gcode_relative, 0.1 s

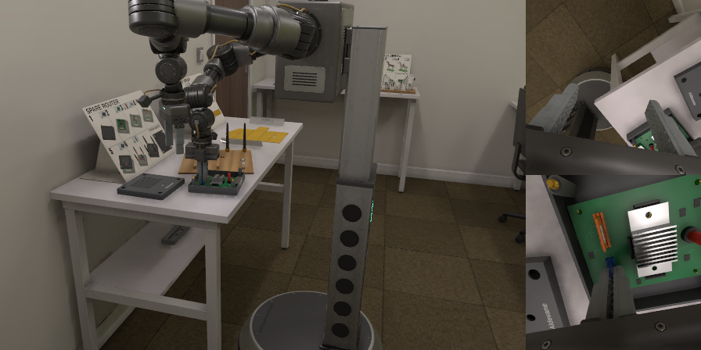R 410 65 39, 0 0 -100, -99 -16 0, 3. L 371 350 238, 1 0 -100, 70 -71 0, 80. Base. Camera -197 1456 596, 25 -91 -34, -96 -28 2

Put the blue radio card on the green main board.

T1 G91 G1 X0.3 Y0.1 Z-0.2 A0.0 B0.0 C0.0 S18.2
